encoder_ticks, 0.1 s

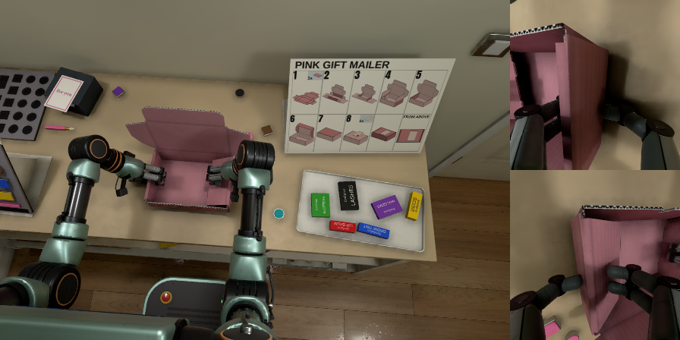R joints 9 -2 94 20 -102 -84, 471 -142 51, 2 36 -93, 2 93 36, 30, tips 0 -24 128, 12 23 130, -12 23 130. L joints 11 -9 84 20 -94 -88, 471 67 16, -2 -47 -88, 1 88 -47, 14, tips 0 15 129, 12 -15 130, -12 -16 131. Torso joints 766. Base. Camera 165 -245 1004, 34 2 -94, 7 -100 0
2154,2025,3122,2271,890,1094,30,0,-24,128,12,23,130,-12,23,130,2168,1948,2999,2272,976,1047,14,0,15,129,12,-15,130,-12,-16,131,766,0,0,2048

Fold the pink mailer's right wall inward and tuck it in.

2152,2024,3119,2267,893,1091,28,0,-23,128,12,21,130,-12,24,131,2168,1947,2999,2272,976,1047,13,0,14,128,12,-15,130,-12,-16,131,766,0,0,2048
